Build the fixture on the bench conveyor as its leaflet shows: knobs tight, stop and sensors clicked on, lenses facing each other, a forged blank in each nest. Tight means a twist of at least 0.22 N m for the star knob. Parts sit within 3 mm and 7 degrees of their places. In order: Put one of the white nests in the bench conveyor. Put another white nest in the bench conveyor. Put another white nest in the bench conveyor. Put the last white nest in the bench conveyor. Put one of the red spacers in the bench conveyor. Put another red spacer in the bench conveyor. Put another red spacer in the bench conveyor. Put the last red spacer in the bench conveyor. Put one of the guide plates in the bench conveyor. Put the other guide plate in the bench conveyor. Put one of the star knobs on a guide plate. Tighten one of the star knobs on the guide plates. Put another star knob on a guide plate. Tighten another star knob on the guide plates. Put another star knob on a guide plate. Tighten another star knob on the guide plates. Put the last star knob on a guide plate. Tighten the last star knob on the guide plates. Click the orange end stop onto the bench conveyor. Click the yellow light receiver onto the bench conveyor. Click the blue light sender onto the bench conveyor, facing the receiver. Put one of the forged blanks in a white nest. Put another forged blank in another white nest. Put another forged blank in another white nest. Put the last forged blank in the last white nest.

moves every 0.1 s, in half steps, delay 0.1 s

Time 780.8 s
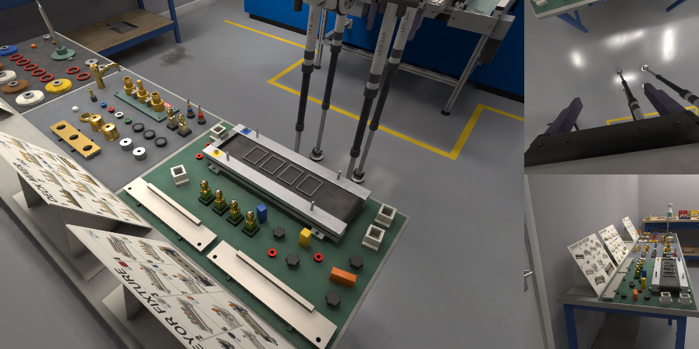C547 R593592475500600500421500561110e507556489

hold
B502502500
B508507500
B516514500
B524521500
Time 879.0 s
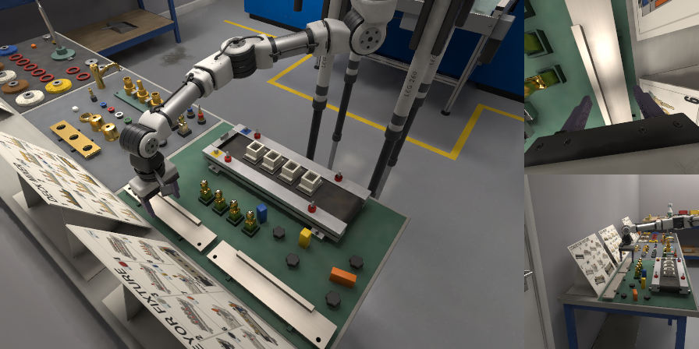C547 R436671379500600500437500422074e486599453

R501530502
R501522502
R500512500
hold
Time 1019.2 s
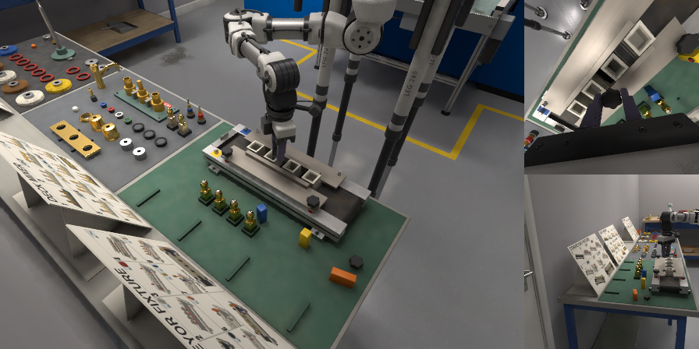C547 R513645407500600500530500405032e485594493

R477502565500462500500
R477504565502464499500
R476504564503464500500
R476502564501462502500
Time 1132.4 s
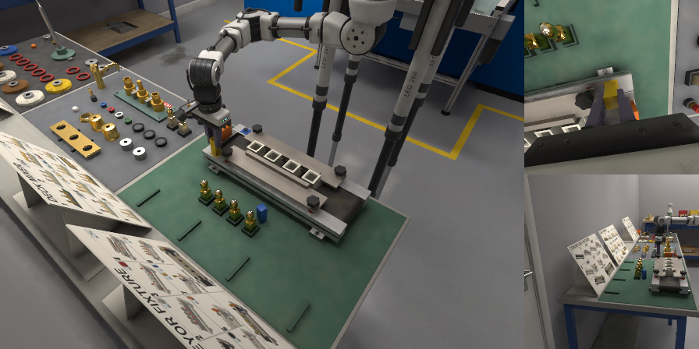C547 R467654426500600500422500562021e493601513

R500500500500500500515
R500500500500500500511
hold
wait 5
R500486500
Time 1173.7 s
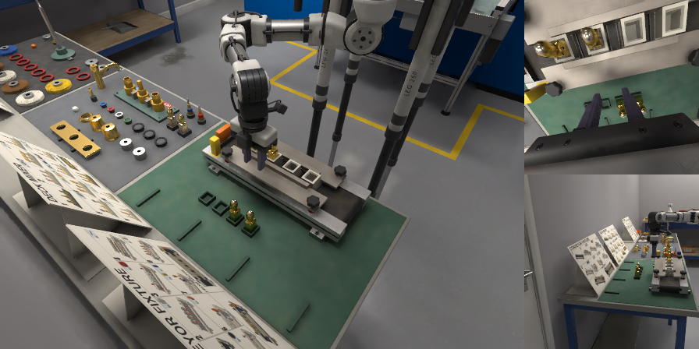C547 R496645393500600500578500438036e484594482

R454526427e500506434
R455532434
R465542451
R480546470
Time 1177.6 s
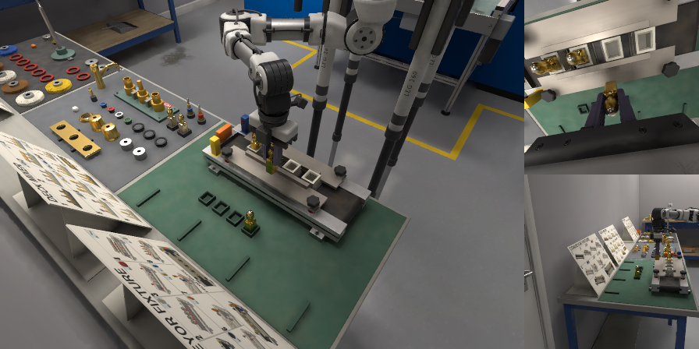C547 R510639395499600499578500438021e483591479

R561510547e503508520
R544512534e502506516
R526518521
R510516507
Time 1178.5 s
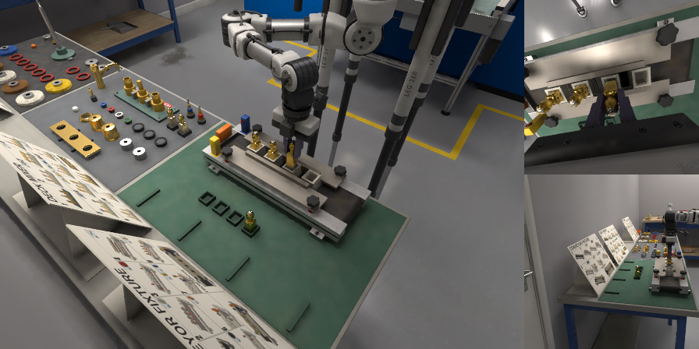C547 R523643404500600500578500438021e484593485

R501508502
R504508502
R501508502
R501508502
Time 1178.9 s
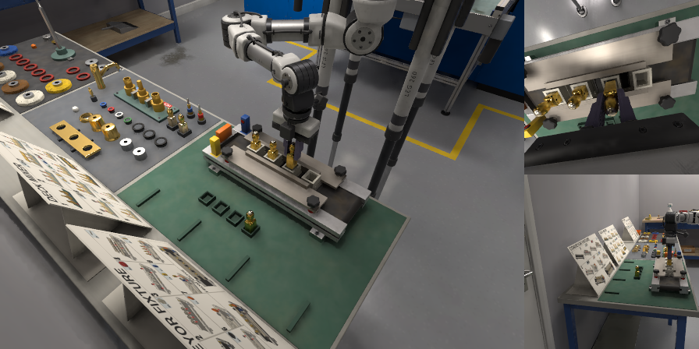C547 R523645404500600500578500438021e484594485

R500508500
R500508500
R499510498
R499512498
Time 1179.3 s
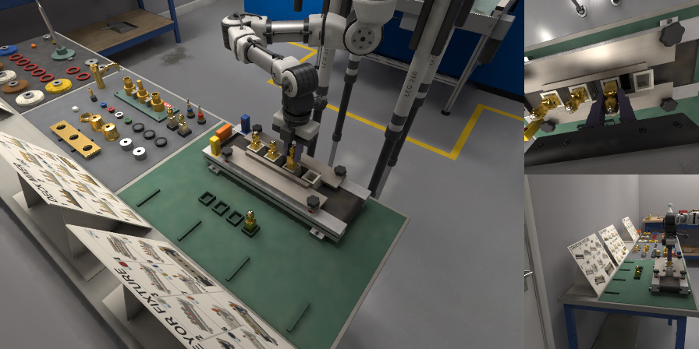C547 R523647404500600500578500438021e484595485

R500512500
R501514502
R501514502
R501514502
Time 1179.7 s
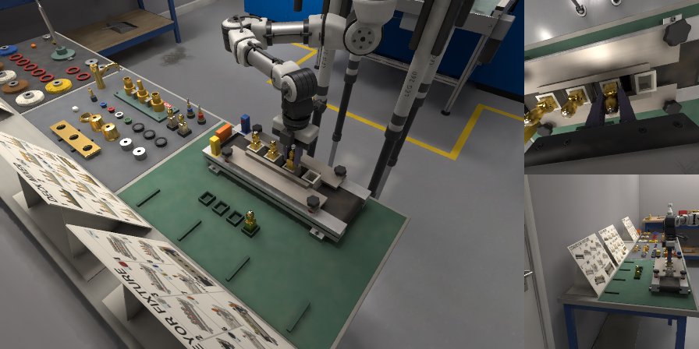C547 R523650404500600500578500438021e484597485

R498510501
R498506501
R500502500
hold
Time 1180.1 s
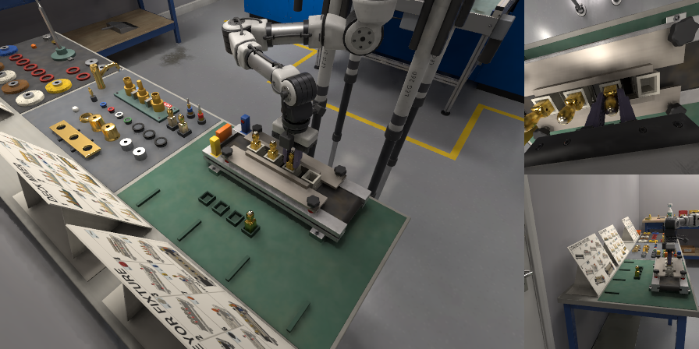C547 R523653404500600500578500438021e484598486

hold
R500504500500500500515
hold
hold
hold
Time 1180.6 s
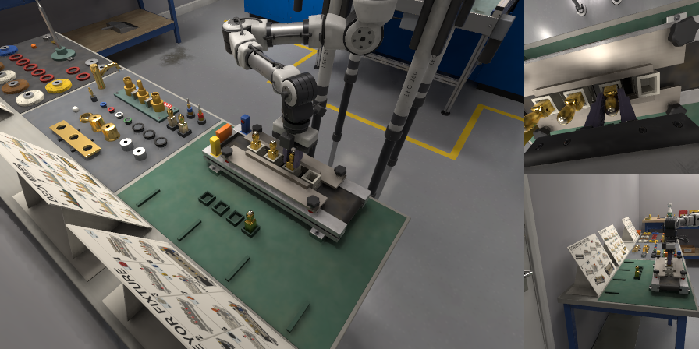C547 R523653404499600500578500438030e484598485

hold
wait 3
R500492500
R499482498
R493472490
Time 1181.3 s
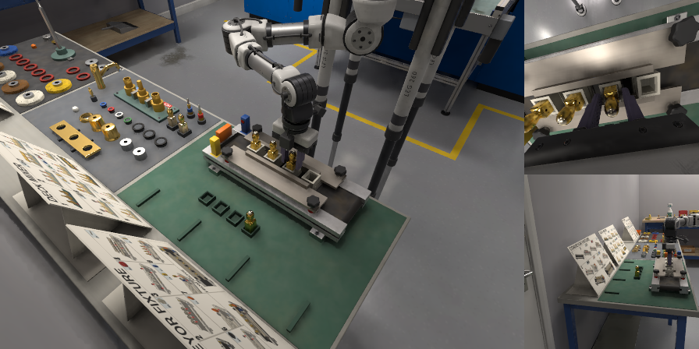C547 R523653404500600500578500438036e484598485

R484468479
R476468465e496478475
R467472457e497476467
R459484446e497484460
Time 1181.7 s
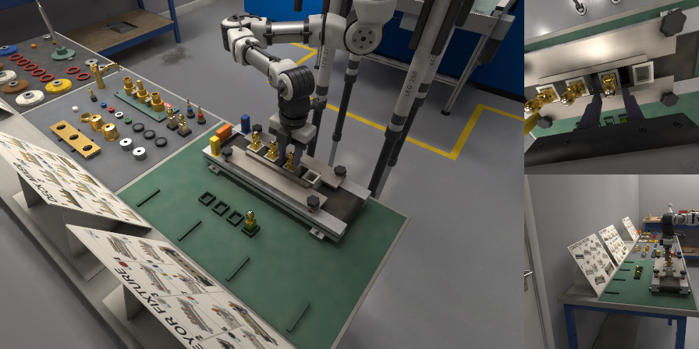C547 R520646400500600500578500438036e484595482

R453498435e498498454
R450502428e498498448
R450504428e502498446
R449514430e503504448
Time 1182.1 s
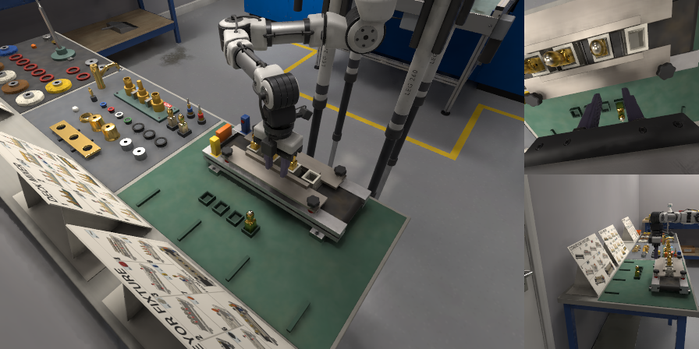C547 R509645385500600500578500438036e483593469

R449522433e504502449
R453534438
R455536441
R467546457
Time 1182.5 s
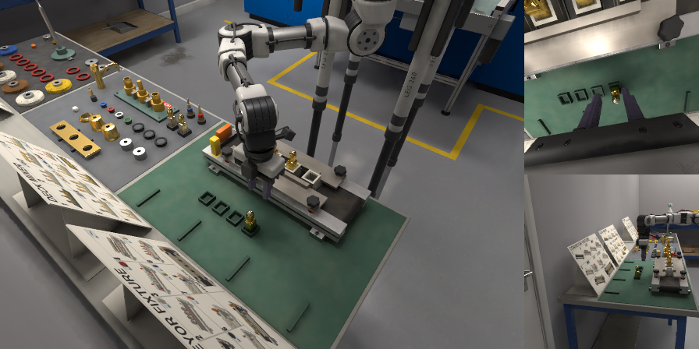C547 R499649372500600500578500438036e484594461

R479552473
R490546487
R496538495e503512498
R500534500
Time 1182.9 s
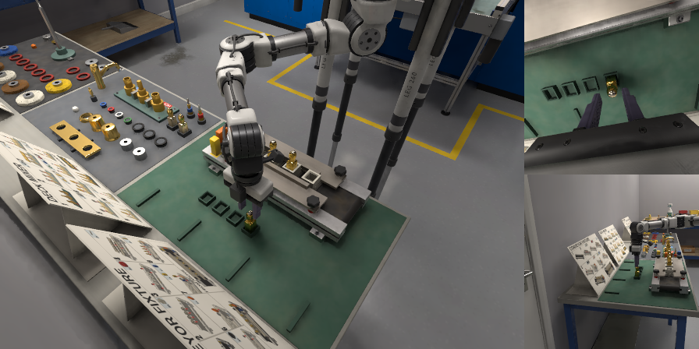C547 R494658366500600500578500438036e485599455

R502532499
R502534499
R500530500
R500526503
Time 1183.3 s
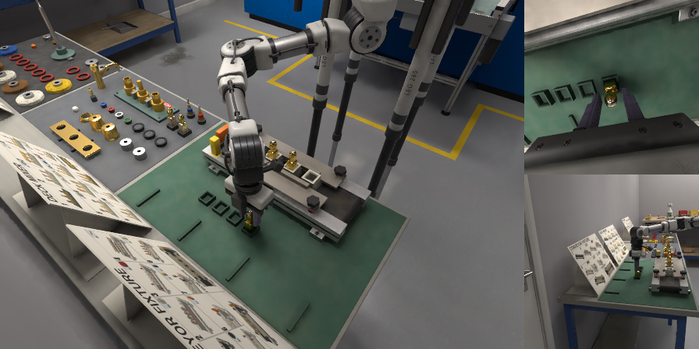C547 R495666365500600500578500438036e486602455

R500520503
R500510500
hold
hold
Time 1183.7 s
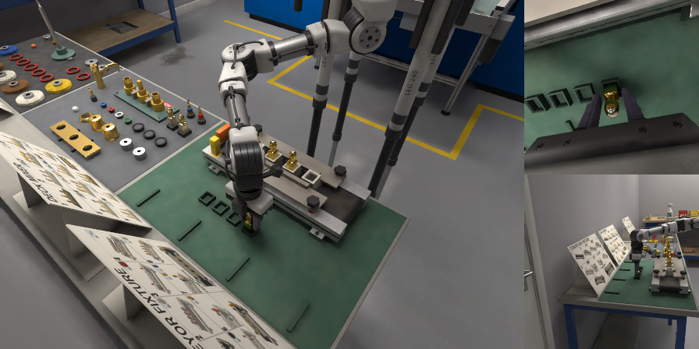C547 R494670366500600500578500438036e486604455

R500500500
R500500500500500500464
hold
hold
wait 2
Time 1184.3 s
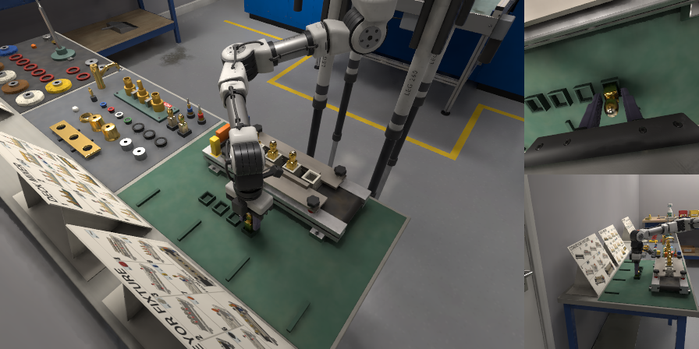C547 R495670366500600500578500438027e486604455

hold
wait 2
R500492500
R500482500
R498468501
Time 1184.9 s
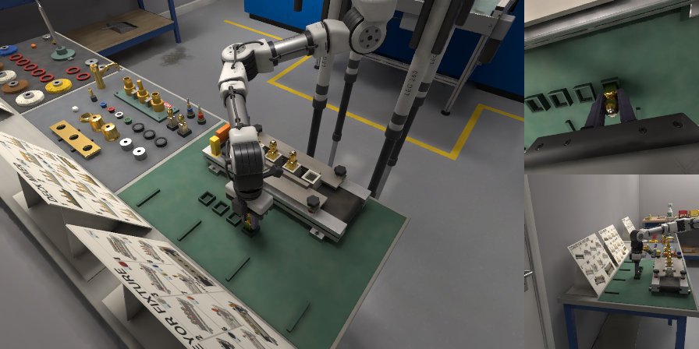C547 R495669366500600500578500438021e486604455

R500456503
R502438503e494466502
R506424505e494458502
R520422513e494460509
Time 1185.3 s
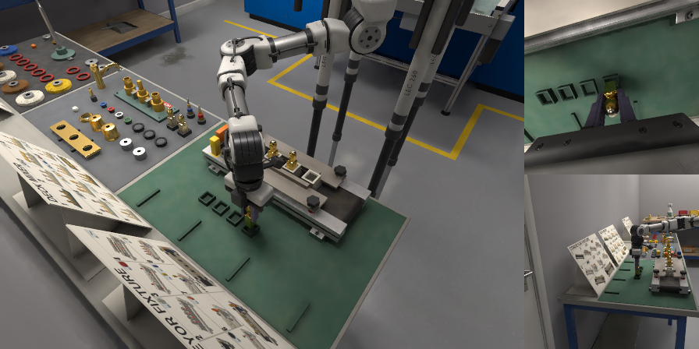C547 R495661366500600500578500438021e485600456

R534428522e495466514
R550438532e495470519
R560448540
R568464546
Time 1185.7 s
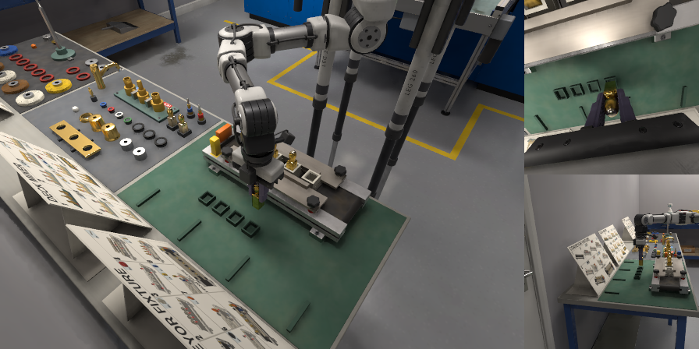C547 R501645370499600499578500438021e484592459

R573474550
R577488555e497496525
R577498555e497498522
R576500553e500500513
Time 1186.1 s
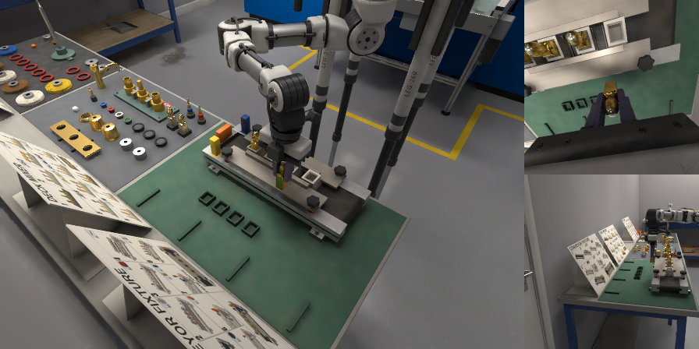C547 R517640381499600499578500438021e483590464

R575500549e499504508
R566504543e501504502
R551514534e500510503
R529516518e500508500
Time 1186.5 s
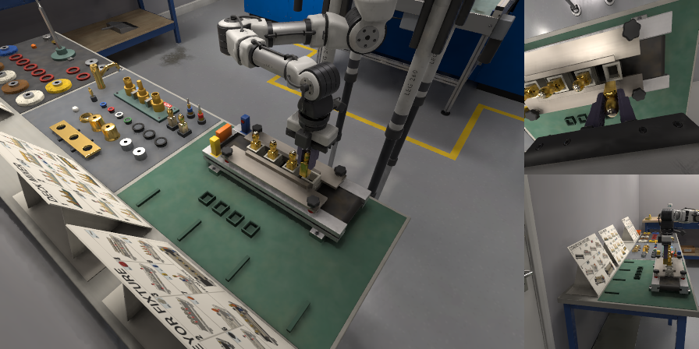C547 R532640391499600499578500438021e483591467

R509514506
R502508499
R500502500
hold
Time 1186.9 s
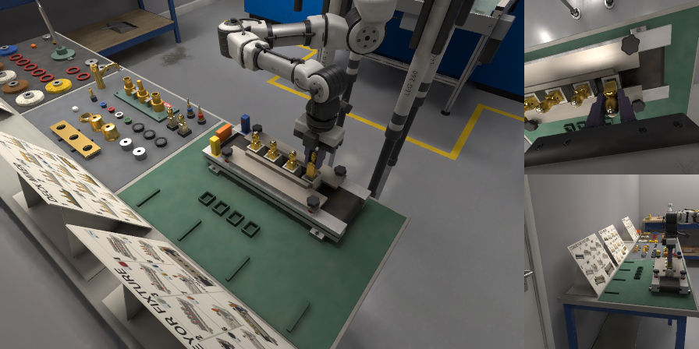C547 R536643394500600500578500438021e483592467

R500498500
hold
R500500500
R500504500
R502508499
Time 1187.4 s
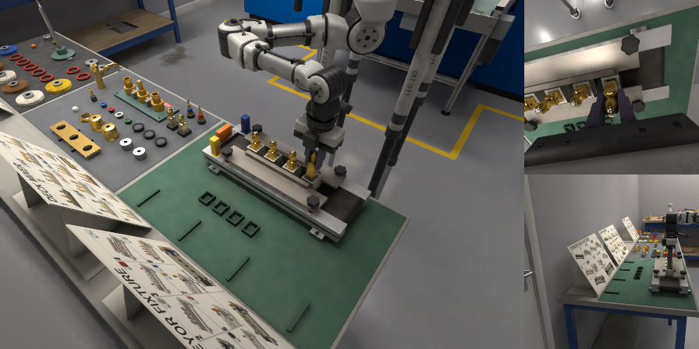C547 R536644394500600500578500438021e483592467

R502510499
R500512500
R498510501
R500508500
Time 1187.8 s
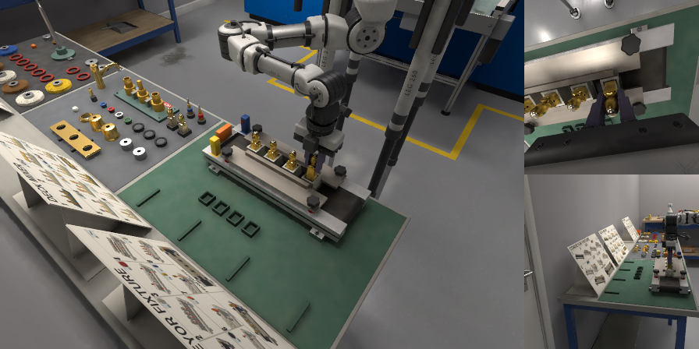C547 R536646394500600500578500438021e483594466

R500508500
R500512500
R500512500
R500512500
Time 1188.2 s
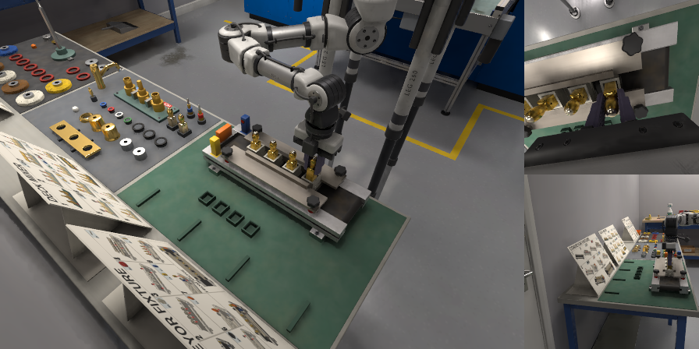C547 R536649394500600500578500438021e484595467

R500512500
R500514500
R500514500
R500512500
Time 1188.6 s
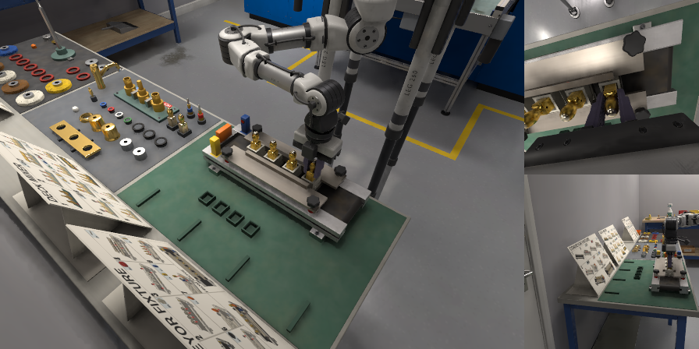C547 R536652394500600500578500438021e484597467

R500508500
hold
hold
R500502500500500500515
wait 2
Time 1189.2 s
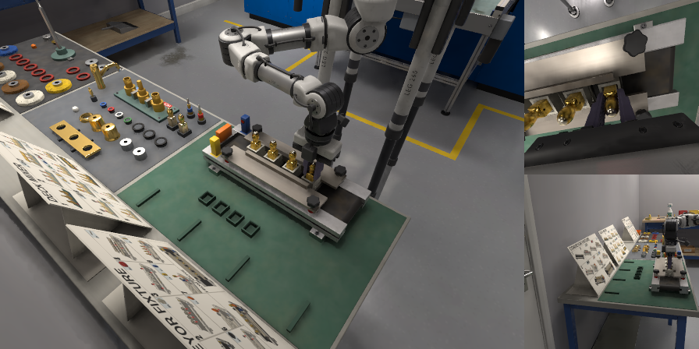C547 R536653393500600500578500438021e484598467

hold
R500502500
hold
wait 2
R500490500
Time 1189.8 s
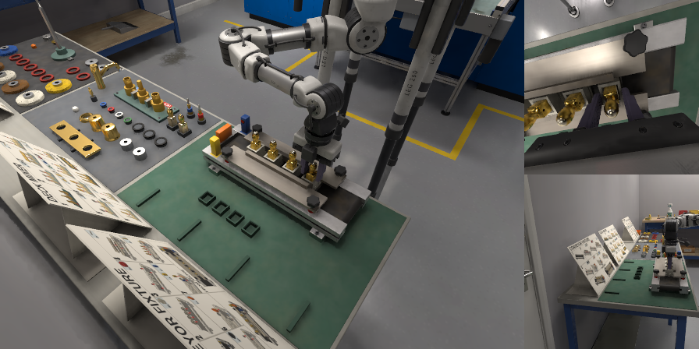C547 R536653394500600500578500438036e484598467

R500480500
R500466500
R500456500502500499503e498472497
R503446500
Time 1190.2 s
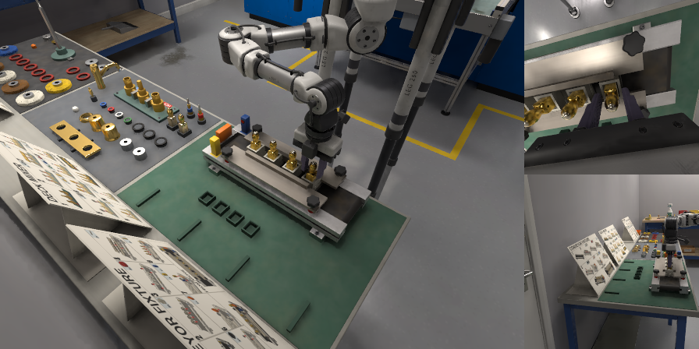C547 R536649394500600500578500438036e484596467

R501438502500500500517
R494430509
R486424518500500500518e498452524
R476420528e502426542
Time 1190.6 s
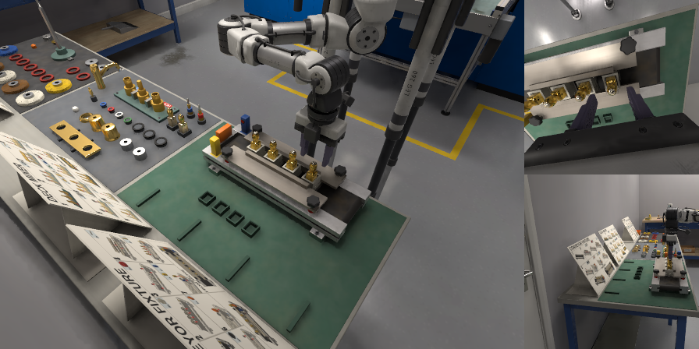C547 R536636394500600500578500438053e483589467

R473424531500500500512e503430550
R475438527e504456542
R483458521e503480528
R490478510
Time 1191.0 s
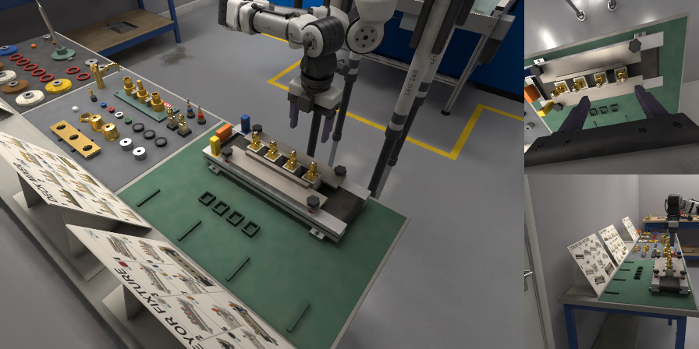C547 R531620400500600499578500438079e484577476

hold
R500500500
hold
hold
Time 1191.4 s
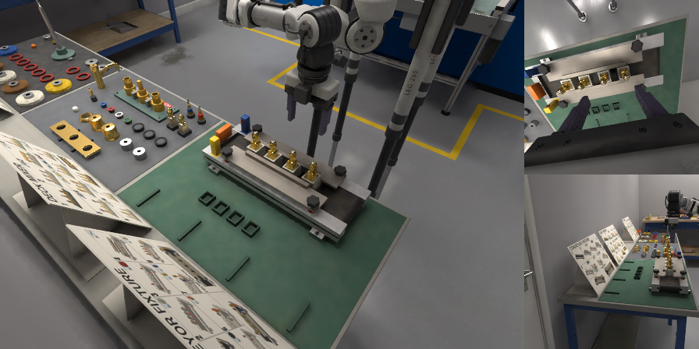C547 R529618402500600499578500438079e484576478

hold
hold
hold
hold
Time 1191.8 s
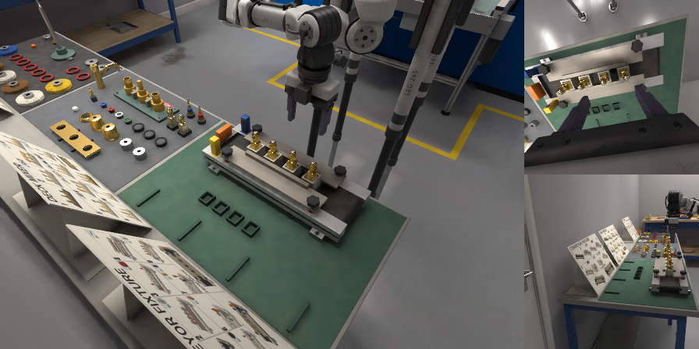C547 R529618402500600500578500438079e484575478

hold
hold
hold
hold
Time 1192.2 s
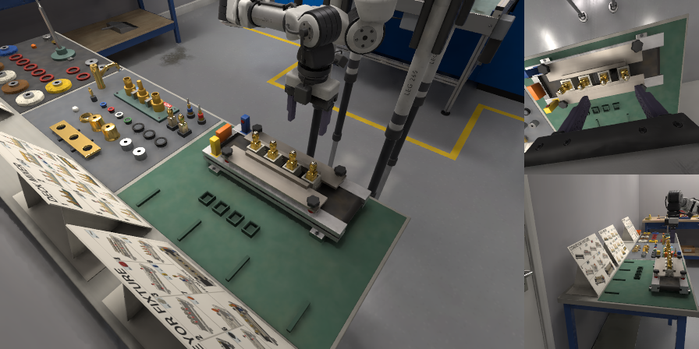C547 R529618402500600500578500438079e484575478

done
